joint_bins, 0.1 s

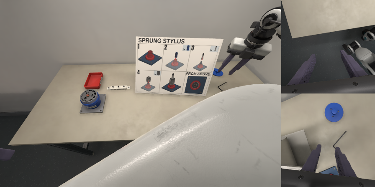R joints 96 110 -89 97 -99 90 -134, 271 -663 122, 8 -15 -99, -86 -50 0, 42. L joints 116 70 -103 123 -76 95 24, 362 299 173, 0 0 -100, -48 -88 0, 75. Torso joints 377. Base. Head -30 53. Camera 134 -37 488, 52 -30 -80, -50 -86 0

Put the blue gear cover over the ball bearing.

124 115 122 101 132 116 119 83 128 128 128 128 128 128 128 149 128 128 128 128 128 128
